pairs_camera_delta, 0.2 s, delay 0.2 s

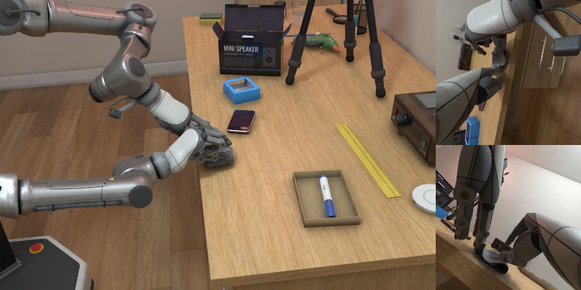R 14 8 1114, 83 18 53, 39 -86 -32, 6, tips 16 34 134, 17 66 135, 7 47 80, -11 43 71. L -103 -21 1226, 8 46 88, -91 -33 26, 40, tips 30 -104 101, 29 -156 104, 5 -166 110, -19 -157 105. Camera 656, -6 -84 -54

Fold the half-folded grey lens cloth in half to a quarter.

R: position x=+1 y=+11 z=+7 rotation rx=-0.1 ry=+0.1 rz=+0.1 grip=+1 thumb thumb_x=+0 thumb_y=+0 thumb_z=+0 index index_x=+0 index_y=+1 index_z=+1 middle middle_x=+0 middle_y=+0 middle_z=+0 ring ring_x=+0 ring_y=+0 ring_z=+0 | L: position x=+0 y=+0 z=+0 grip=-1 thumb thumb_x=+0 thumb_y=+0 thumb_z=-1 index index_x=+0 index_y=+0 index_z=+0 middle middle_x=+0 middle_y=+1 middle_z=+1 ring ring_x=+0 ring_y=+0 ring_z=-1
